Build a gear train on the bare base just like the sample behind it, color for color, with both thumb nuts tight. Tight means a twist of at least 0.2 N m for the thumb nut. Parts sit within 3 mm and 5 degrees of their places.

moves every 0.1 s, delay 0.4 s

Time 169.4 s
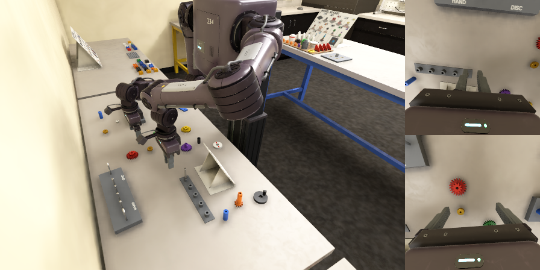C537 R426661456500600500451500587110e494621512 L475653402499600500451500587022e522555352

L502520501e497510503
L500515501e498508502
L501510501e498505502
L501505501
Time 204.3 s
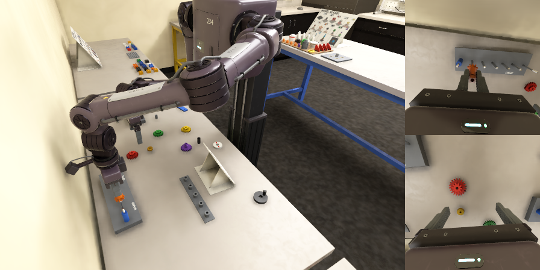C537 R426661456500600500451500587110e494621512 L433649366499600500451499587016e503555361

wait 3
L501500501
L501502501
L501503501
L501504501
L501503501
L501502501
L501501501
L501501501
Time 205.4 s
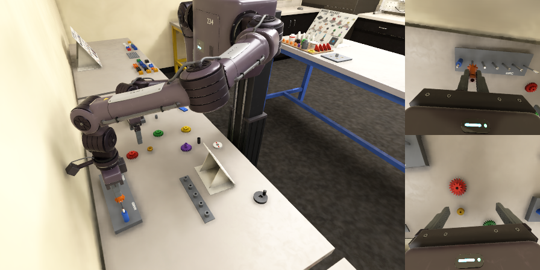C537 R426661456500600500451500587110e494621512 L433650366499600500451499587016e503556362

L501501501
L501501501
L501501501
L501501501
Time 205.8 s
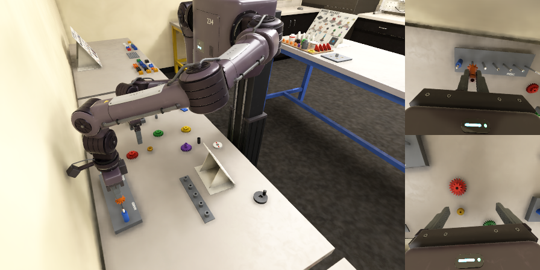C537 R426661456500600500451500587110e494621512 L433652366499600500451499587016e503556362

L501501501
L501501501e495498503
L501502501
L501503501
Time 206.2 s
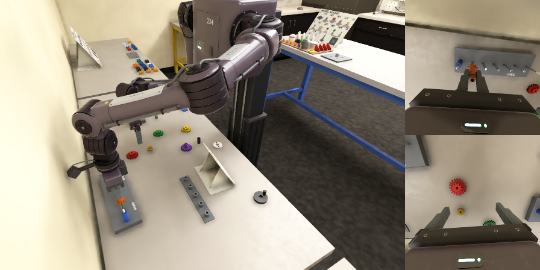C537 R426661456500600500451500587110e494621512 L433653366499600500451499587016e503557362

L501504501
L500504501
L501504501
L501504502
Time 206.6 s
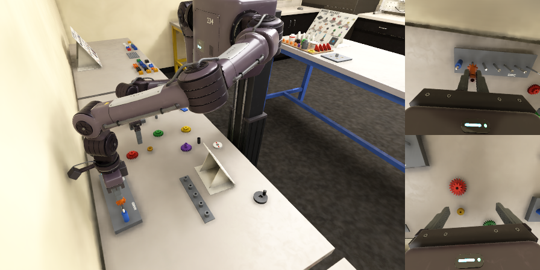C537 R426661456500600500451500587110e494620512 L433654366499600500451499587016e502556362

L501504501
L501504501
L501504501
L501504501
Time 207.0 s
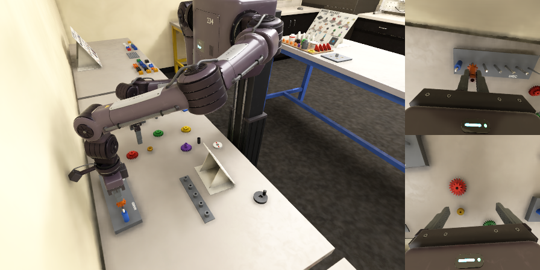C537 R426661456500600500451500587110e494620512 L433656366499600500451499587016e502557363

L501504501
L501504501
L501504502
L501504502
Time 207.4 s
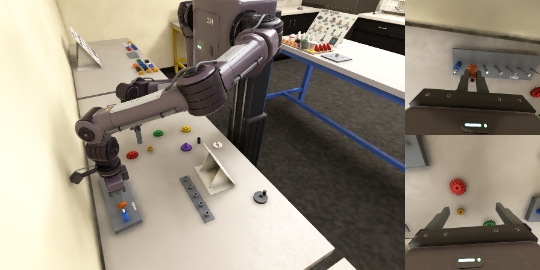C537 R426661456500600500451500587110e494620512 L433658366499600500451499587016e501558364

L501504501
L501504501
L502504502
L502504502
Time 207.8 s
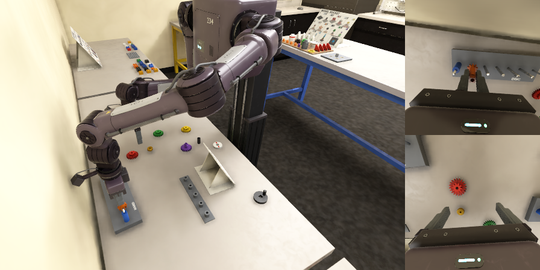C537 R426661456500600500451500587110e494620512 L433661366499600500451499587016e501560364

L501504501
L501503502
L501501502
L502501502
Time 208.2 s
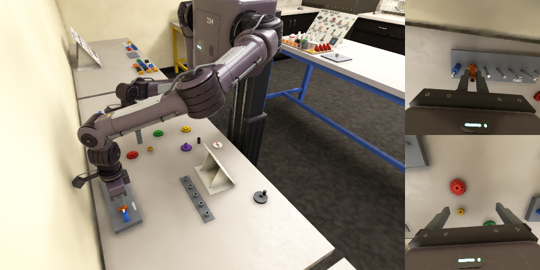C537 R426661456500600500451500587110e494620512 L433663366499600500451500587016e501561365

L502502501
L502502501
L501501502
L501501502500500499500
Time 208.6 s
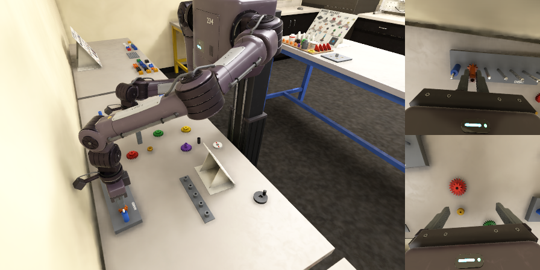C537 R426661456500600500451500587110e494620512 L433664366499600500451500587016e500562365

L501502502
hold
L501499501
hold
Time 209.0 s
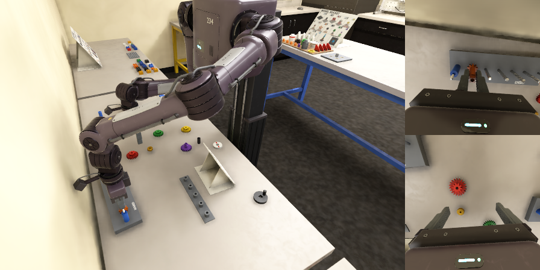C537 R426661456500600500451500587110e494620512 L433665366499600500451500587016e500562366

hold
hold
hold
hold
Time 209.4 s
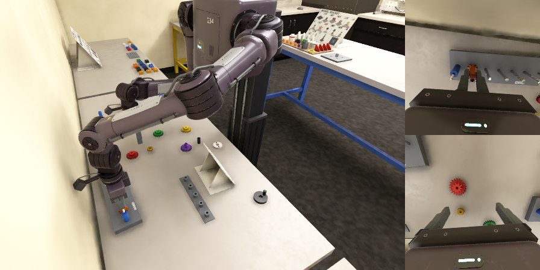C537 R426661456500600500451500587110e494620512 L433665366499600500451500587016e500562366

L502499502500500500515
L502499502500500500512
hold
hold
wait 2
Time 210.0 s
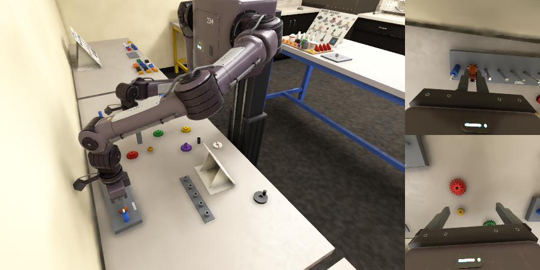C537 R426661456500600500451500587110e494620512 L433665366499600500451500587016e500562366

hold
hold
R497498504500500500497 L501494501
R494498506 L501490501
R496498504 L501493500
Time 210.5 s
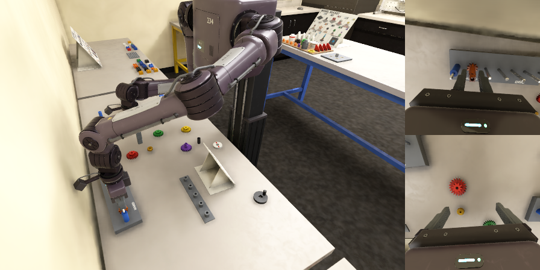C537 R426661456500600500451500587110e494620512 L433665367500600500451500587028e500562366

Re499499492
R500499501500500500492 L501499501
R496499504e498499492 L501493501
R489497510500500500492e495499490 L501483501
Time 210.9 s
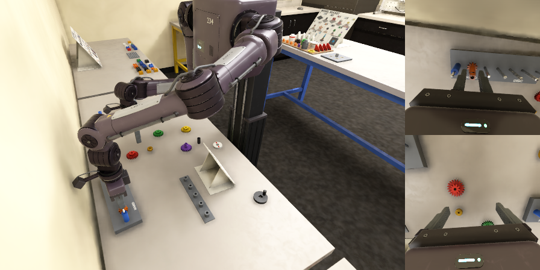C537 R424660457500600500451500587109e493620512 L433663366499600500451500587028e501561365

R490497509e495499492 L502475501
Re496499496 L504471500
L505478500
L503490501
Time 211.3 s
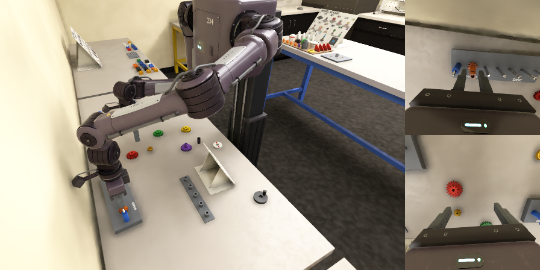C537 R421660459500600500451500587093e493620508 L433659366499600500451500587028e501559364

L501498501
hold
hold
hold
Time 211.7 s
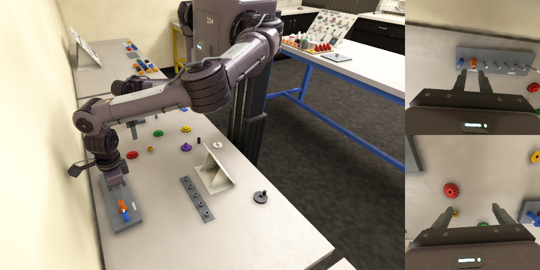C537 R421659460500600500451500587093e493620507 L435651366499600500451500587028e504555361

R501499502
R502499503 L502499501
hold
R501499501
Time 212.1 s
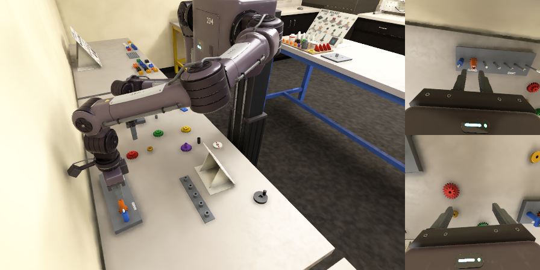C537 R420659460500600500451500587093e493620507 L434651366500600500451500587028e504555361

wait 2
R498499502500502500503 L506498500
R496499502500505500493 L511497498
R495499503500508500500 L516496496
R494499504500510500486 L521495496
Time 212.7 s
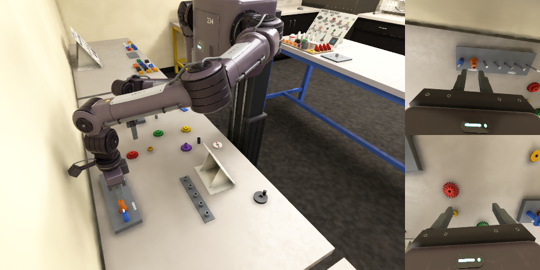C537 R421659460500600500451500587093e493620507 L435651366500600500451500587028e504555361

R491499505500513501500 L527493494
R489499506500515501487 L532492492
R488498507499516500500 L538492491
R486498509499518500492 L542491490
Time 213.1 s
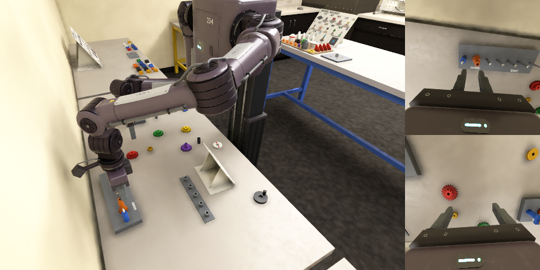C537 R419659461500600501459500591091e492620507 L440650365499600500451500587028e510554357

R483499512500518500500 L543491489
R479499517500517500494 L543491489e539493492
R474499524500515500500 L539492491e535493495
R470500531500511501497 L534492493e530494497
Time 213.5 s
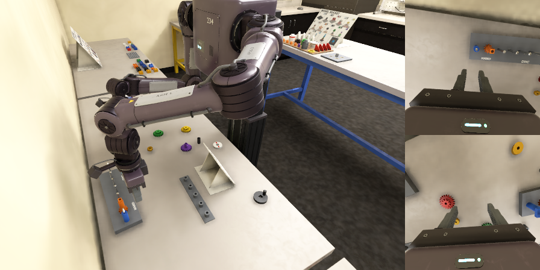C537 R413659464500600500482500598064e488620508 L455647360499600500451500587028e527552350

R469501535500507501500 L527493495
R469500536500505500497 L522494495
R469500536500504500500 L517495496
R469500536500504500497 L513497498
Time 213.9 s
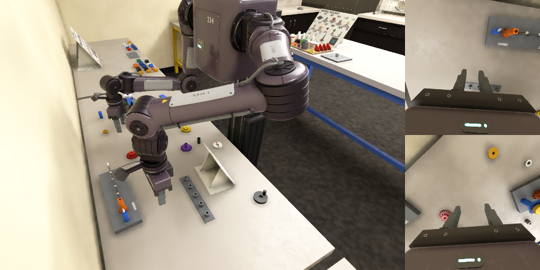C537 R403658472500600500507500600054e482619509 L473643355499600500451500587028e544549347

R469500536500504501500
R469500535500504501500 L502499501
R469500535500504500500
R470500535500503500495
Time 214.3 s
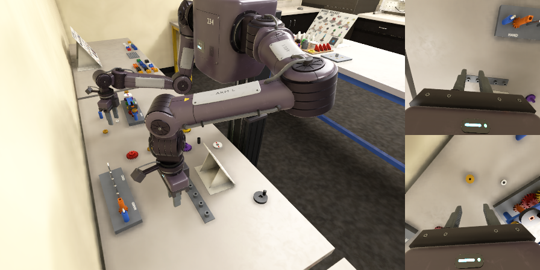C537 R391659486500600500514500599051e476619510 L481641353499600500451500587028e551549347

R471500534501503501500
R473500532501504501500
R477500528500503500500
R481500523500502501500
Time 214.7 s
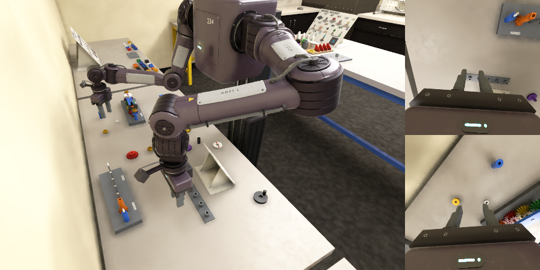C537 R375659504501600500521500598043e462615514 L483641352499600500451500587028e553548347

R486499517500502501500
R490499511500502500503
R495499506
hold
